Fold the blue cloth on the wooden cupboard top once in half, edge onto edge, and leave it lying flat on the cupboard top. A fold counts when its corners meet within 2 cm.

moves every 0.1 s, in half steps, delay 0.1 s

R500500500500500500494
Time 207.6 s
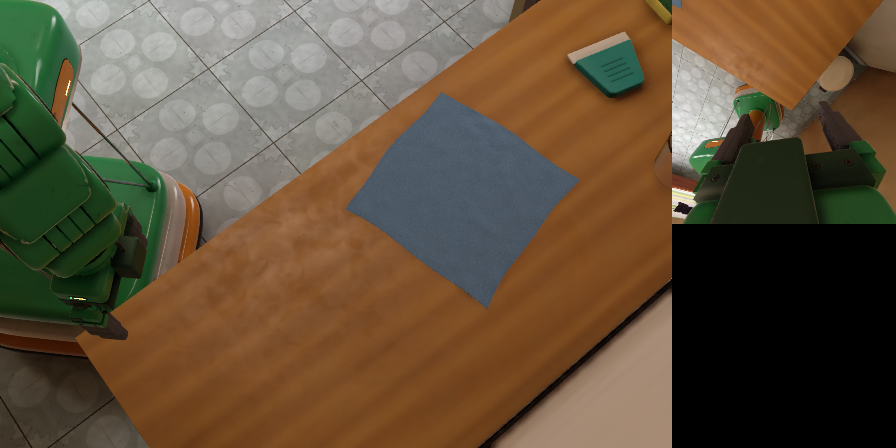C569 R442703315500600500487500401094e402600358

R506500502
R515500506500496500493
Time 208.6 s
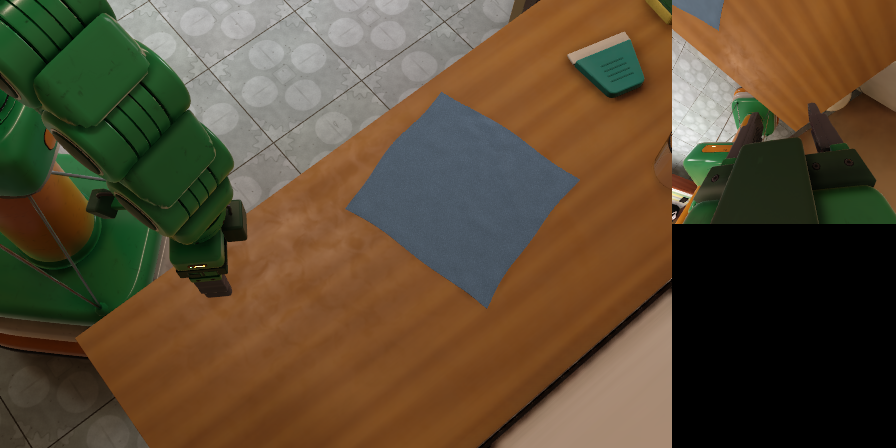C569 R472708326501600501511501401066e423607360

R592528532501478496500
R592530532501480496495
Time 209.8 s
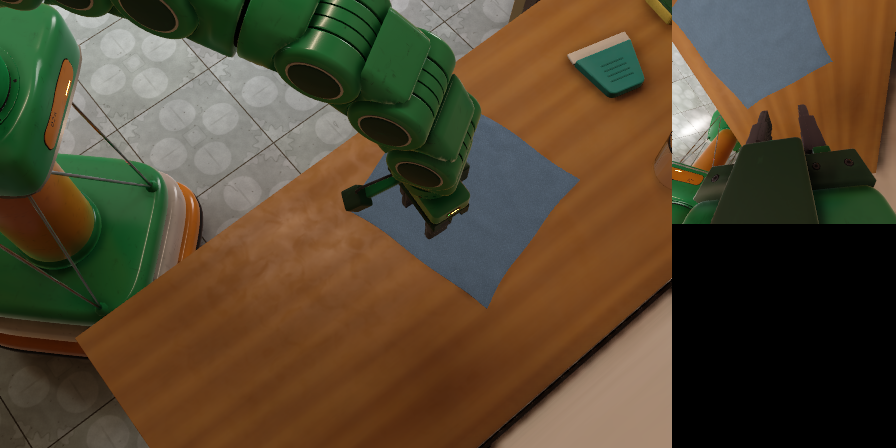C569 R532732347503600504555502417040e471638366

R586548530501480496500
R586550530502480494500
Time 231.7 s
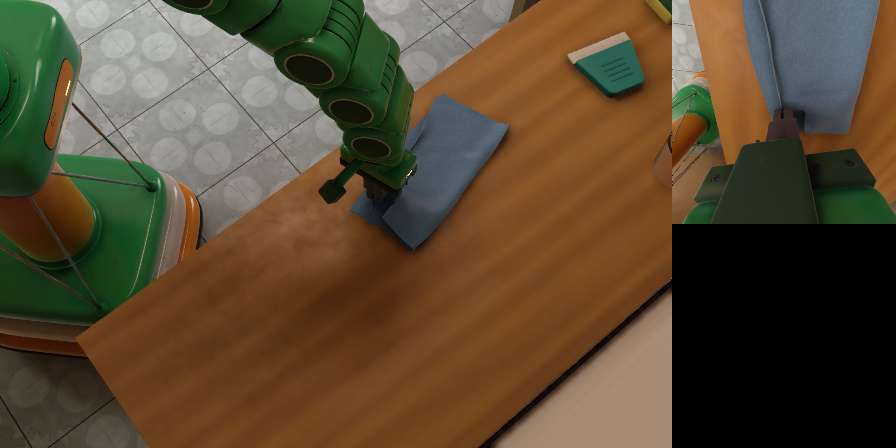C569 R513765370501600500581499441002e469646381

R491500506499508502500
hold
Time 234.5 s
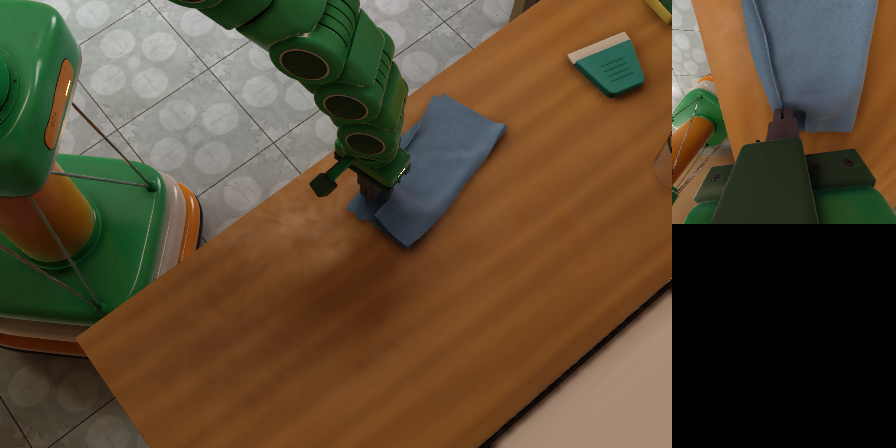C569 R512765371500600499579500438012e469646382

hold
hold
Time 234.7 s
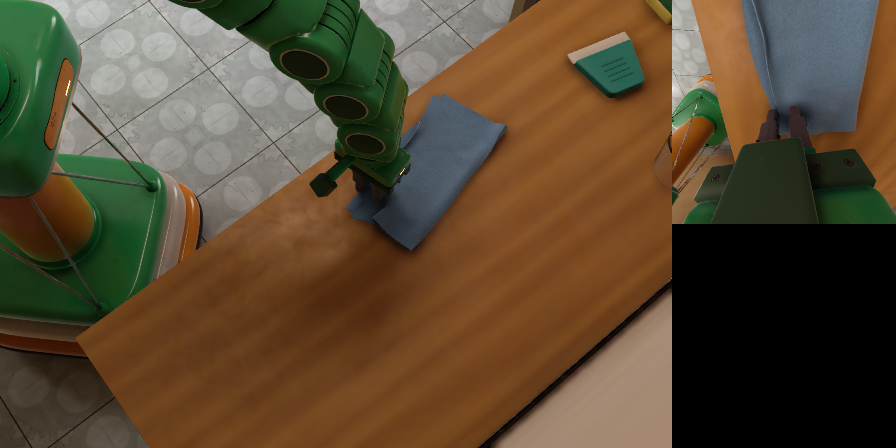C569 R512765371500600499579499438019e469646382

R501502498
R505502496
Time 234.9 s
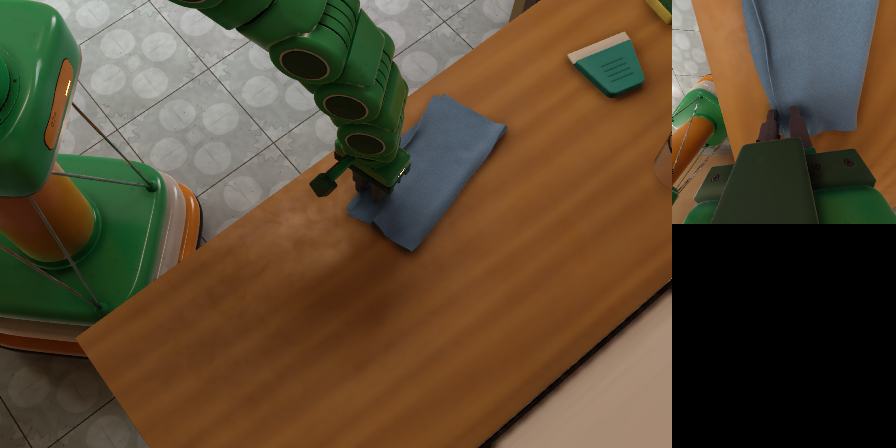C569 R512765371500600499578499438019e469646382

R505502496
R504502498
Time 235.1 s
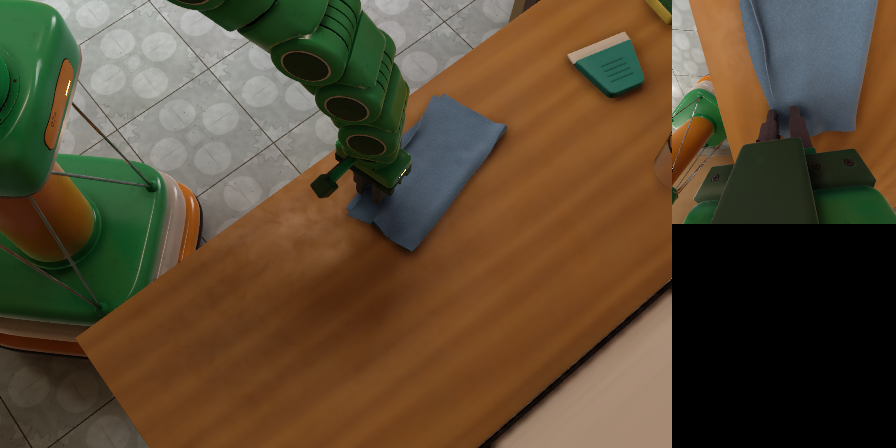C569 R512765370500600499578499438019e470646382

hold
hold
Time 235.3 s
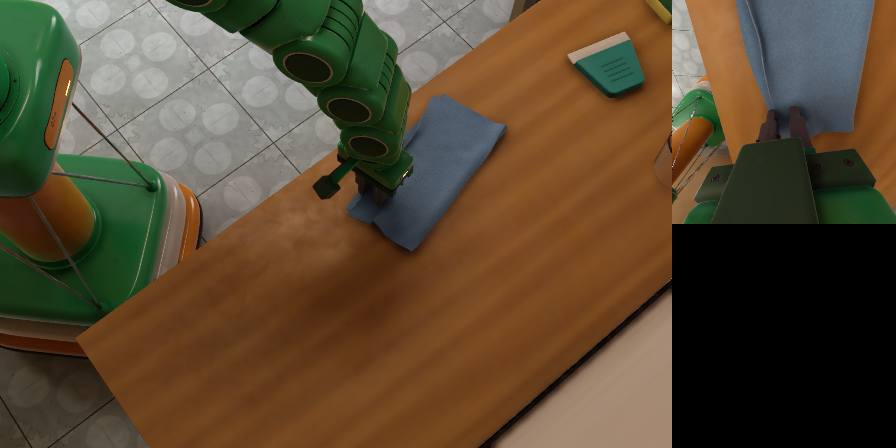C569 R513766370500600499578499438019e470646382

R499492502
R499482502
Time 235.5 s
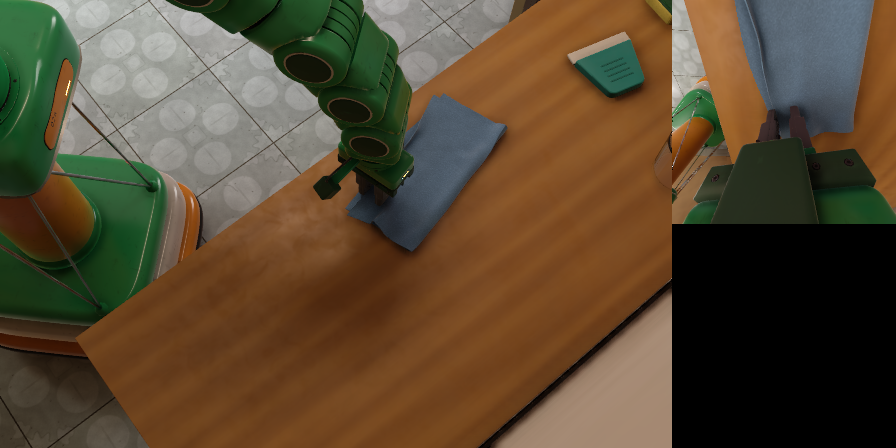C569 R513765370500600499578500438019e470646382

R499466502
R498450506502500501519
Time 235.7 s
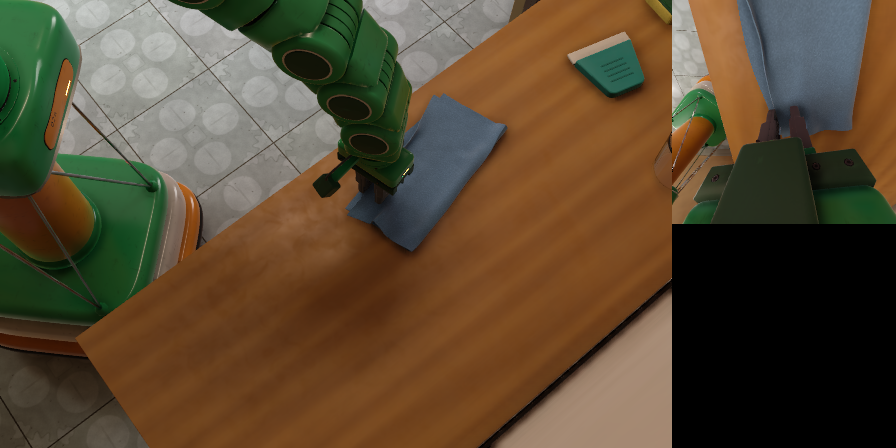C569 R513763371500600499578499438019e468643382

R496434512
R496422519500500500536
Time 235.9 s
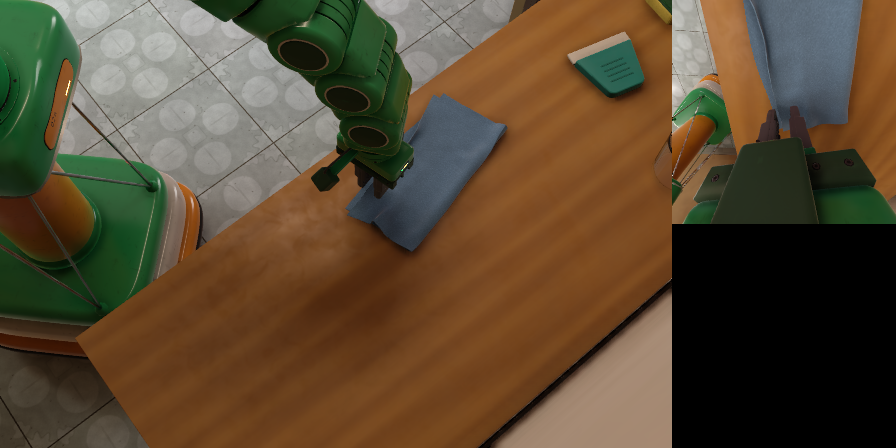C569 R512757372500600500578500438030e466639383

R495418528
R491422535500500500528
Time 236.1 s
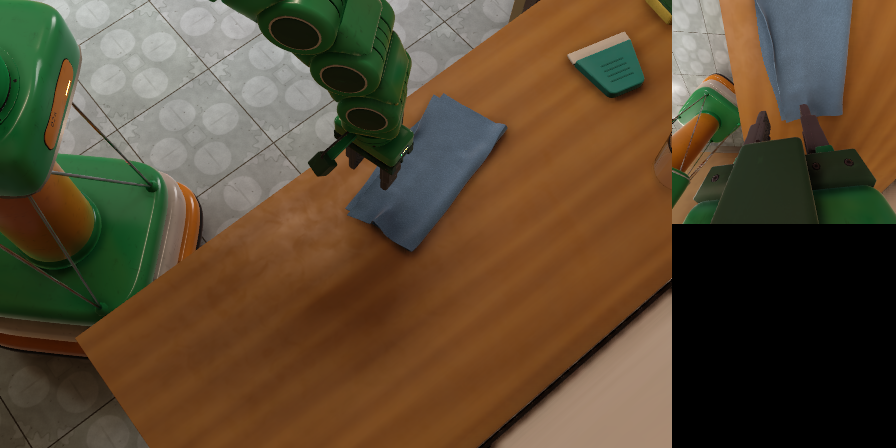C569 R512748374500600500578500438058e462632386

R492436536
R493450532502500501521
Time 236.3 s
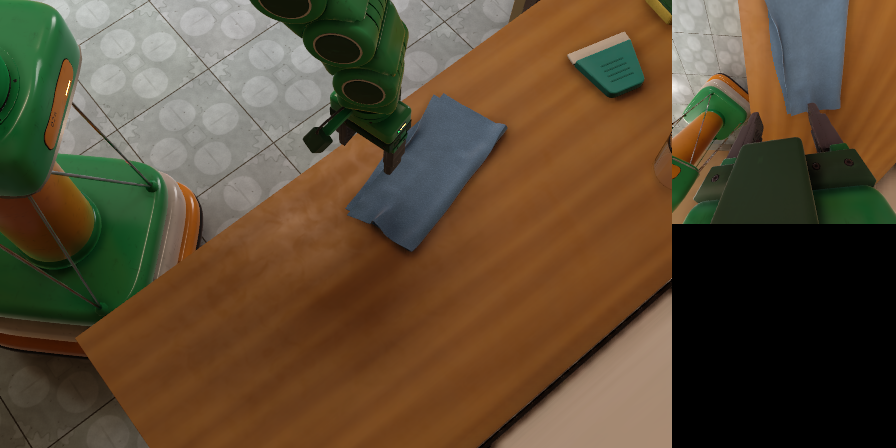C569 R510739378501600499579499438079e459627390

R494468523
R497482515
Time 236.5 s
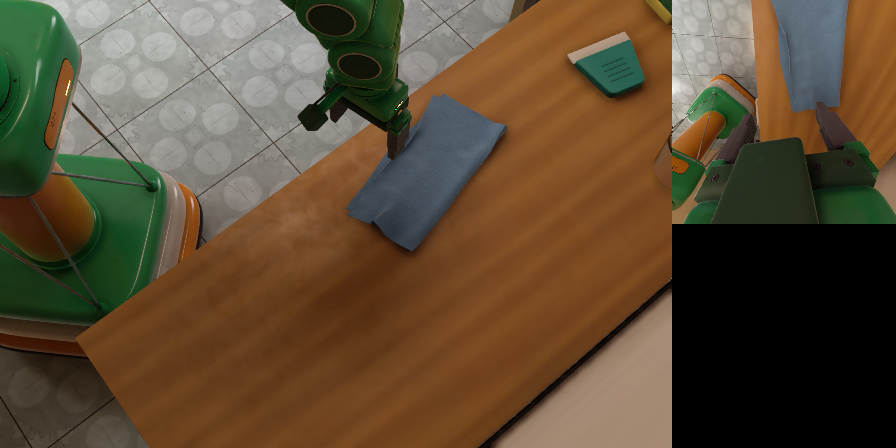C569 R510735381500600500578500438094e457624392

R500492507
hold
